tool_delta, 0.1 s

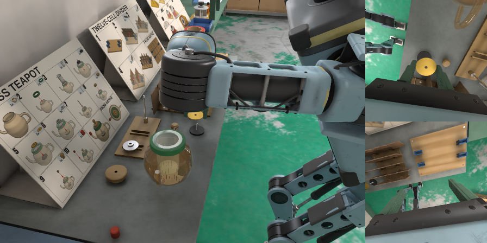R 118 337 1176, 0 100 0, 23 0 97, 110. L 39 536 798, 0 100 -1, -99 0 16, 48. Base. Camera 1409, 0 58 82, 100 0 0

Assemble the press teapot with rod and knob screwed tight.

R500500500 L498495518500499488494 B500500500
